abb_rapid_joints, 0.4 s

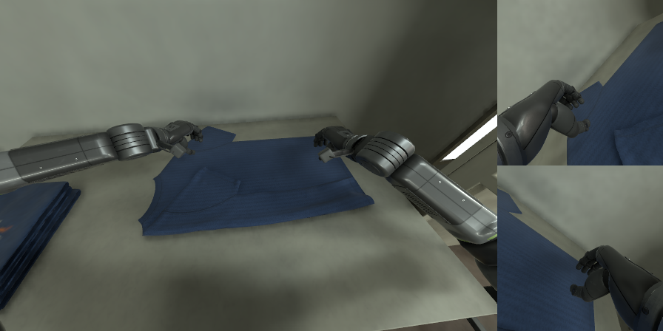R joints 62 49 -47 117 33 -68 45, 587 -187 87, 36 8 -93, 91 18 37, 34, tips 15 23 125, 21 71 125, 4 72 125, -12 72 122, -28 74 109. L joints 108 65 -105 115 41 -38 61, 583 234 89, 37 -11 -92, -89 26 -38, 34, tips 15 -22 124, 21 -71 125, 4 -71 125, -12 -72 121, -27 -74 109. Torso joints 181. Base. Head 5 38. Camera 161 8 462, 67 7 -74, 9 -100 -1
T_ROB_R: MoveAbsJ [62.3,48.6,-47.3,116.6,33.1,-67.6,45.1], vmax, fine, tool0;
T_ROB_R: g_MoveTo 33.9;
T_ROB_R: Set_thumb [14.9,22.7,124.7];
T_ROB_R: Set_index [20.9,71.4,125.3];
T_ROB_R: Set_middle [4.0,71.8,125.3];
T_ROB_R: Set_ring [-12.3,72.3,121.6];
T_ROB_R: Set_little [-27.6,74.3,109.3];
T_ROB_L: MoveAbsJ [108.5,64.9,-105.2,115.0,40.8,-38.4,61.4], vmax, fine, tool0;
T_ROB_L: g_MoveTo 34.4;
T_ROB_L: Set_thumb [14.8,-22.0,124.0];
T_ROB_L: Set_index [20.6,-71.4,125.2];
T_ROB_L: Set_middle [3.7,-71.4,125.3];
T_ROB_L: Set_ring [-12.3,-72.2,121.4];
T_ROB_L: Set_little [-27.2,-74.1,109.3];
Set_torso [181.4];
Set_base [0.0,0.0,0.0];
Set_head [5.1,38.0];

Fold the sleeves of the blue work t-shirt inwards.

T_ROB_R: MoveAbsJ [67.9,43.0,-48.8,104.5,38.7,-68.5,37.9], vmax, fine, tool0;
T_ROB_R: g_MoveTo 25.7;
T_ROB_R: Set_thumb [15.2,30.1,123.4];
T_ROB_R: Set_index [20.9,68.1,125.1];
T_ROB_R: Set_middle [4.0,69.3,125.3];
T_ROB_R: Set_ring [-12.3,68.5,121.6];
T_ROB_R: Set_little [-27.6,71.3,109.3];
T_ROB_L: MoveAbsJ [108.6,60.4,-105.6,109.2,45.4,-38.6,58.8], vmax, fine, tool0;
T_ROB_L: g_MoveTo 26.0;
T_ROB_L: Set_thumb [15.1,-29.4,123.7];
T_ROB_L: Set_index [20.6,-67.4,125.0];
T_ROB_L: Set_middle [3.7,-68.8,125.3];
T_ROB_L: Set_ring [-12.3,-69.0,121.4];
T_ROB_L: Set_little [-27.3,-70.8,109.3];
Set_base [0.0,-0.3,0.0];
